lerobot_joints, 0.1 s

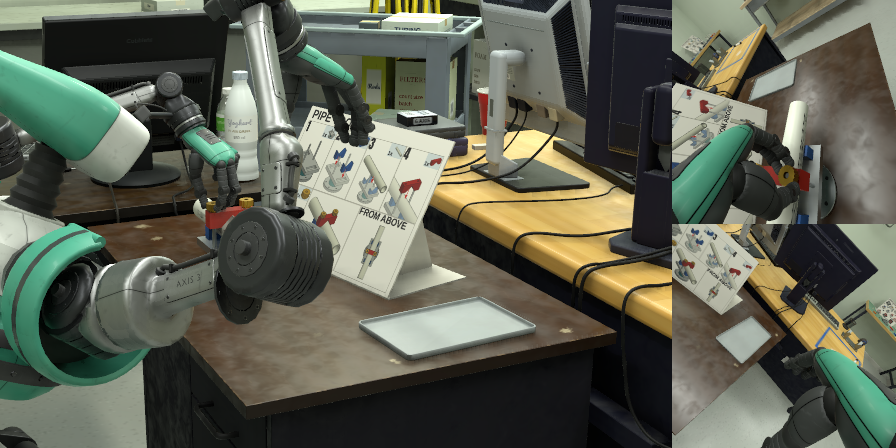R joints 169 66 -75 105 -76 115 -138, 429 -285 385, 0 0 -100, 100 0 0, 96, tips 15 -12 123, 21 106 124, 4 106 125, -13 107 122, -28 104 102. L joints 136 58 -94 78 125 -79 -50, 638 267 144, 0 0 -100, -33 94 0, 17, tips 18 -31 123, 24 -63 124, 6 -63 124, -10 -40 58, -21 -40 53. Torso joints 32. Base. Camera -452 -1378 700, 62 73 -29, 77 -64 0
{"right_j1.pos": 168.6, "right_j2.pos": 66.5, "right_j3.pos": -75.3, "right_j4.pos": 105.0, "right_j5.pos": -76.3, "right_j6.pos": 115.0, "right_j7.pos": -137.7, "right_grip.pos": 100, "right_thumb_x.pos": 14.9, "right_thumb_y.pos": -11.9, "right_thumb_z.pos": 123.1, "right_index_x.pos": 21.1, "right_index_y.pos": 105.6, "right_index_z.pos": 124.2, "right_middle_x.pos": 3.9, "right_middle_y.pos": 106.2, "right_middle_z.pos": 125.3, "right_ring_x.pos": -12.6, "right_ring_y.pos": 106.7, "right_ring_z.pos": 121.6, "right_little_x.pos": -28.2, "right_little_y.pos": 104.3, "right_little_z.pos": 102.2, "left_j1.pos": 135.7, "left_j2.pos": 58.3, "left_j3.pos": -93.8, "left_j4.pos": 78.4, "left_j5.pos": 125.0, "left_j6.pos": -79.0, "left_j7.pos": -49.6, "left_grip.pos": 17, "left_thumb_x.pos": 17.6, "left_thumb_y.pos": -31.4, "left_thumb_z.pos": 123.3, "left_index_x.pos": 24.2, "left_index_y.pos": -63.5, "left_index_z.pos": 124.3, "left_middle_x.pos": 5.6, "left_middle_y.pos": -62.7, "left_middle_z.pos": 123.8, "left_ring_x.pos": -9.7, "left_ring_y.pos": -40.5, "left_ring_z.pos": 58.3, "left_little_x.pos": -21.3, "left_little_y.pos": -40.3, "left_little_z.pos": 52.6, "t1.pos": 31.6, "forward.pos": 0.0, "left.pos": 0.0, "turn_left.pos": 0.0}

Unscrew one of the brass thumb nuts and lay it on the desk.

{"right_j1.pos": 168.6, "right_j2.pos": 66.5, "right_j3.pos": -75.4, "right_j4.pos": 105.0, "right_j5.pos": -76.3, "right_j6.pos": 115.0, "right_j7.pos": -137.7, "right_grip.pos": 100, "right_thumb_x.pos": 14.9, "right_thumb_y.pos": -11.9, "right_thumb_z.pos": 123.1, "right_index_x.pos": 21.1, "right_index_y.pos": 105.6, "right_index_z.pos": 124.3, "right_middle_x.pos": 3.9, "right_middle_y.pos": 106.2, "right_middle_z.pos": 125.3, "right_ring_x.pos": -12.6, "right_ring_y.pos": 106.7, "right_ring_z.pos": 121.6, "right_little_x.pos": -28.2, "right_little_y.pos": 104.3, "right_little_z.pos": 102.2, "left_j1.pos": 138.3, "left_j2.pos": 63.1, "left_j3.pos": -95.6, "left_j4.pos": 88.2, "left_j5.pos": 116.0, "left_j6.pos": -70.5, "left_j7.pos": -27.9, "left_grip.pos": 2, "left_thumb_x.pos": 15.9, "left_thumb_y.pos": -51.8, "left_thumb_z.pos": 115.3, "left_index_x.pos": 22.2, "left_index_y.pos": -53.0, "left_index_z.pos": 121.3, "left_middle_x.pos": 5.6, "left_middle_y.pos": -55.0, "left_middle_z.pos": 120.5, "left_ring_x.pos": -9.7, "left_ring_y.pos": -41.4, "left_ring_z.pos": 56.9, "left_little_x.pos": -21.1, "left_little_y.pos": -40.8, "left_little_z.pos": 51.8, "t1.pos": 31.6, "forward.pos": 0.0, "left.pos": 0.0, "turn_left.pos": 0.0}
